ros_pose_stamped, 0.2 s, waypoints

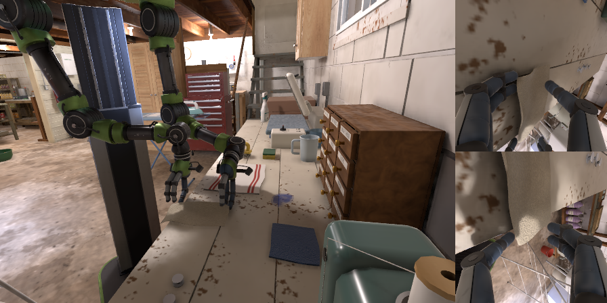R 416 91 871, 46 -46 -76, 50 -57 65, 53, tips 0 -36 145, 12 34 147, -12 34 147. L 540 215 872, 45 -45 -77, 51 -58 63, 44, tips 0 31 146, 12 -30 147, -12 -29 146. Camera 1137 -127 1278, -81 49 -31, 53 85 -5
right_pose: {position: {x: 0.4160, y: 0.0909, z: 0.8707}, orientation: {x: 0.875, y: 0.337, z: 0.142, w: 0.316}}
right_gripper: {position: 0.0527}
right_thumb: {thumb_x: 0.0000, thumb_y: -0.0356, thumb_z: 0.1454}
right_index: {index_x: 0.0115, index_y: 0.0343, index_z: 0.1467}
right_middle: {middle_x: -0.0115, middle_y: 0.0343, middle_z: 0.1466}
left_pose: {position: {x: 0.5402, y: 0.2149, z: 0.8723}, orientation: {x: 0.878, y: 0.340, z: 0.137, w: 0.307}}
left_gripper: {position: 0.0438}
left_thumb: {thumb_x: 0.0000, thumb_y: 0.0313, thumb_z: 0.1456}
left_index: {index_x: 0.0115, index_y: -0.0298, index_z: 0.1468}
left_middle: {middle_x: -0.0115, middle_y: -0.0293, middle_z: 0.1464}

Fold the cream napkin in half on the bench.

right_pose: {position: {x: 0.4069, y: 0.1009, z: 0.8790}, orientation: {x: 0.880, y: 0.337, z: 0.136, w: 0.306}}
right_gripper: {position: 0.0541}
right_thumb: {thumb_x: 0.0000, thumb_y: -0.0363, thumb_z: 0.1455}
right_index: {index_x: 0.0115, index_y: 0.0347, index_z: 0.1472}
right_middle: {middle_x: -0.0115, middle_y: 0.0344, middle_z: 0.1468}
left_pose: {position: {x: 0.5307, y: 0.2246, z: 0.8793}, orientation: {x: 0.882, y: 0.342, z: 0.131, w: 0.296}}
left_gripper: {position: 0.0483}
left_thumb: {thumb_x: 0.0000, thumb_y: 0.0316, thumb_z: 0.1457}
left_index: {index_x: 0.0115, index_y: -0.0328, index_z: 0.1474}
left_middle: {middle_x: -0.0115, middle_y: -0.0355, middle_z: 0.1474}
